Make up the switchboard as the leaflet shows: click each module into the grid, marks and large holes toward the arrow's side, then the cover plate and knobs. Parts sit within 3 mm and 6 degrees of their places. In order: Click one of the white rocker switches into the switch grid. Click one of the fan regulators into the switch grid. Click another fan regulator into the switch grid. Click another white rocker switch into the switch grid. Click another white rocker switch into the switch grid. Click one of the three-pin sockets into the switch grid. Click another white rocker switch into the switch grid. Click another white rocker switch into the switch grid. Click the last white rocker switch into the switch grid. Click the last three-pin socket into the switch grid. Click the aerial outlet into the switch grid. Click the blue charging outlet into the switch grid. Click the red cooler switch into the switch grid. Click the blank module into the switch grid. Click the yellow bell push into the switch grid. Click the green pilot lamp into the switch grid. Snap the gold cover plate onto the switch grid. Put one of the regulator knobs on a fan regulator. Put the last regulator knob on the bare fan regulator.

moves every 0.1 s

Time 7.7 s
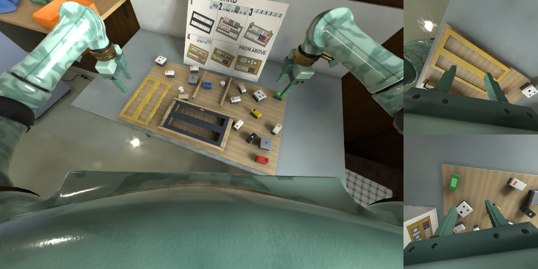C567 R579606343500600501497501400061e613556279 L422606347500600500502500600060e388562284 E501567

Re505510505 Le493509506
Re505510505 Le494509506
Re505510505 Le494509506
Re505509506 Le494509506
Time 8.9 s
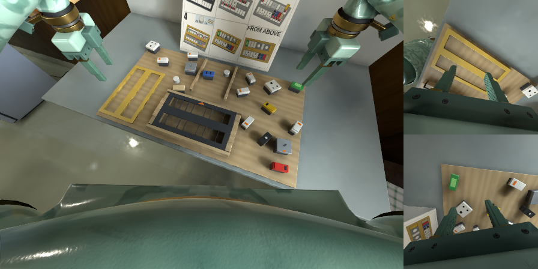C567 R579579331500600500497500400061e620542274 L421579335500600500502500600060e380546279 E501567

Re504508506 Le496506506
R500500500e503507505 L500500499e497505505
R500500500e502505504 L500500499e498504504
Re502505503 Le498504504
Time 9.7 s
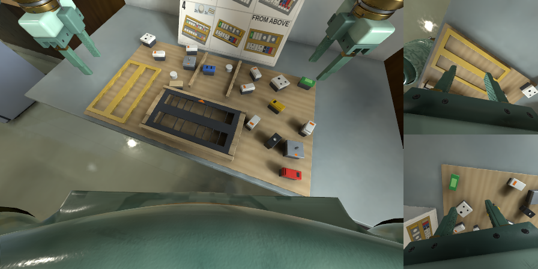C567 R579568326500600500497500400061e621535272 L421568329500600500502500600060e377538277 E501567

Re501503502 Le499503502
R500501500
R500501499
hold
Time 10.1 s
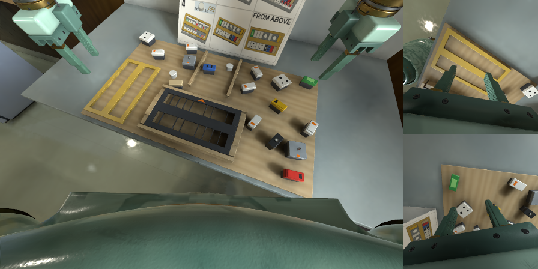C567 R579567325500600500497500400061e622535271 L421567329500600500502500600060e377537277 E501567

hold
hold
hold
B500507492
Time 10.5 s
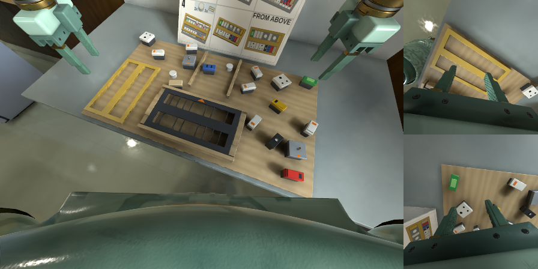C567 R578567325500600500498500400061e622535272 L421567329500600500502500600060e377538277 E501567

B501519476
B503531460
B504541448
B505548438
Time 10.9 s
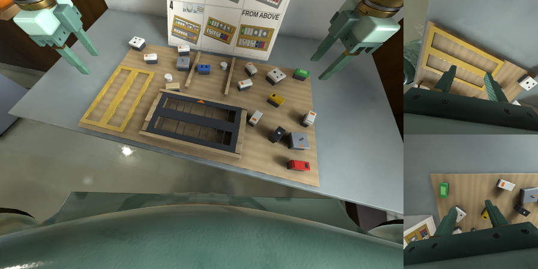C567 R579567325500600500497500400061e622535274 L421567329500600500502500600060e378538274 E501567

B505550435
B505548438
B504542447
B502532460
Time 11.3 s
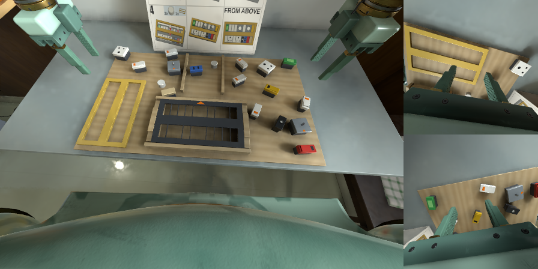C567 R579567325500600500497500400061e623535273 L421567329500600500502500600060e378538275 E501567

B501519476
hold
hold
hold
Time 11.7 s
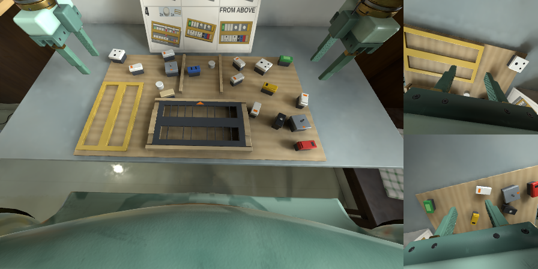C567 R579567325500600500497500400061e622535271 L421567329500600500502500600060e377538277 E501567

hold
E500499
E498486
E496465
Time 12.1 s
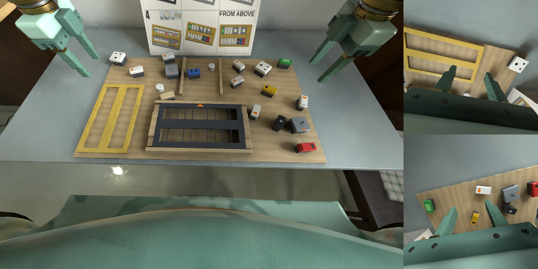C565 R578568325500600500498500400061e622535271 L421567328500600500502500600060e377538276 E501565

E494450
E495454
hold
hold
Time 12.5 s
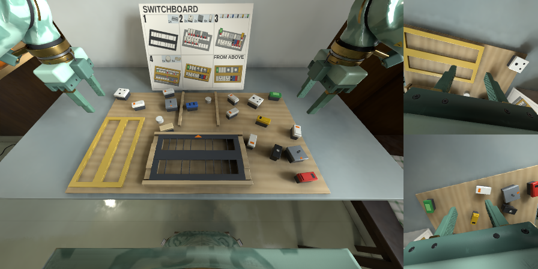C555 R576571323500600500500500400061e621539271 L419571323500600500500500600060e376542271 E500555

hold
hold
hold
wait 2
R501506494500506500500 L508501503500499500500
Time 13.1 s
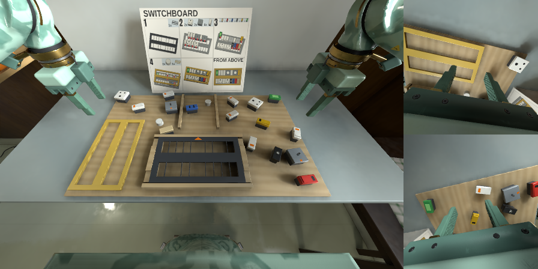C555 R576572323500600500499500400061e621539271 L419571323500600500499500600060e376542270 E500554

R502513487500513500500 L518503507500498500500e509496511
R504522480500520500500 L530506513500497500500
R504528476500524500500 L539508517500496500500
R503526481500520500500 L547511521500495500500
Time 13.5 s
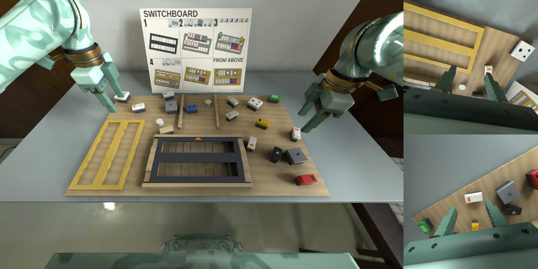C555 R578582315500600500469500405061e625542264 L433575330500600499494501600060e384542279 E500554

R501519488500512500500 L553513524501494500500
R500510494500506500500 L555514525501493500500
R500503498 L554514524501494500500
L550514521501495499500e546511522
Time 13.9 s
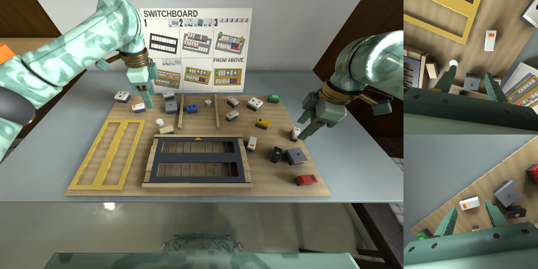C555 R578586313500600500461500408061e627544261 L457581341499600499485501599060e403544292 E500554

L542513518501495499500e540512516
L529511513
L518509508501498500500
L508505503
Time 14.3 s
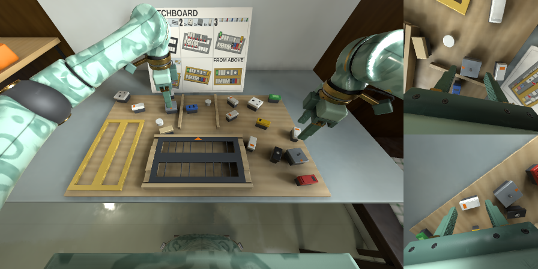C555 R578586312500600500461500408061e627543261 L468586346499600499481501598060e416547297 E500554

hold
hold
L500499500
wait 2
R500499499
L500499499
R501499499
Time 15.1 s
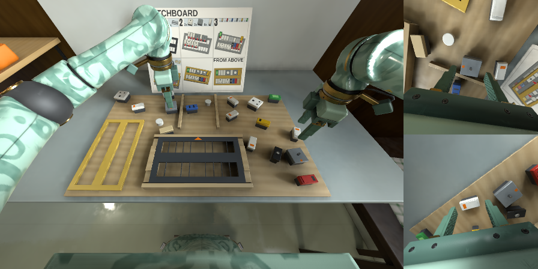C555 R578586312500600500461500408061e627543261 L468586346500600500481500598060e417547297 E500554

hold
hold
hold
R499502500500498500500
R499505501500496500500
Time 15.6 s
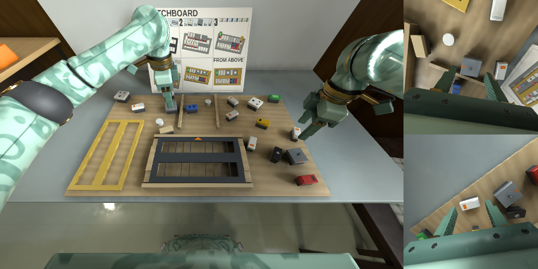C555 R578586312500600500462500407061e627544261 L468586346500600500481500598060e417547297 E500554

R499508501500495500500
R500509500500496500500
R500509500500498500500
R500507500
